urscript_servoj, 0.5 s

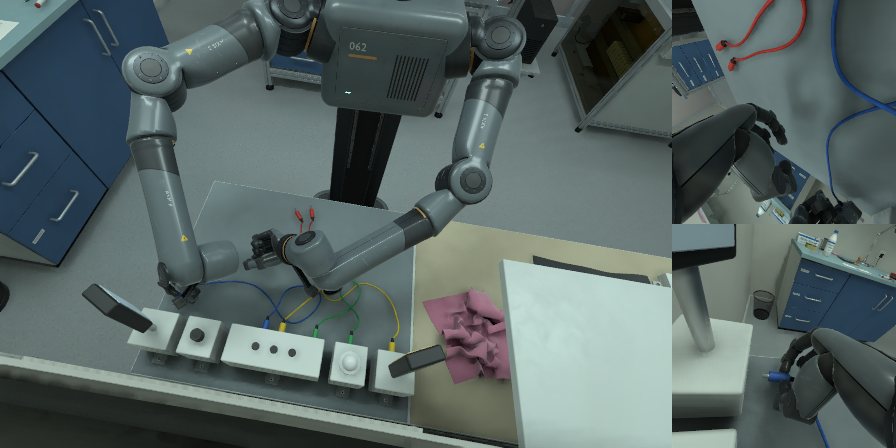R joints 69 64 -92 75 -117 83 -23, 576 -409 25, 30 -10 -95, -45 -89 -5, 1, tips 17 33 107, 25 55 108, 6 45 63, -14 43 56. L joints 62 8 -71 53 -67 56 -5, 482 -267 70, 24 -88 -40, 83 -4 56, 11, tips 17 -27 107, 26 -66 109, 6 -44 75, -13 -40 66. Torso joints 679. Base. Camera 782 -77 793, -51 1 -86, -10 99 7
servoj([1.2082, 1.1135, -1.6008, 1.3084, -2.0445, 1.4465, -0.3957]) # right
rq_move(253) # right
set_thumb([0.017, 0.033, 0.107]) # right
set_index([0.025, 0.055, 0.108]) # right
set_middle([0.006, 0.045, 0.063]) # right
set_ring([-0.014, 0.043, 0.056]) # right
servoj([1.0785, 0.1317, -1.2437, 0.9292, -1.1760, 0.9838, -0.0822]) # left
rq_move(225) # left
set_thumb([0.017, -0.027, 0.107]) # left
set_index([0.026, -0.066, 0.109]) # left
set_middle([0.006, -0.044, 0.075]) # left
set_ring([-0.013, -0.040, 0.066]) # left
set_torso([0.679])
set_base([0.000, 0.000, 0.0000])

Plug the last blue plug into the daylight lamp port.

servoj([1.2114, 1.0840, -1.5946, 1.2534, -2.0444, 1.4389, -0.4201]) # right
rq_move(255) # right
set_thumb([0.020, 0.040, 0.104]) # right
set_index([0.024, 0.047, 0.103]) # right
set_middle([0.006, 0.045, 0.062]) # right
set_ring([-0.013, 0.043, 0.056]) # right
servoj([1.0785, 0.1312, -1.2435, 0.9285, -1.1755, 0.9844, -0.0831]) # left
rq_move(224) # left
set_ring([-0.013, -0.041, 0.066]) # left
set_base([0.000, 0.000, 0.0001])
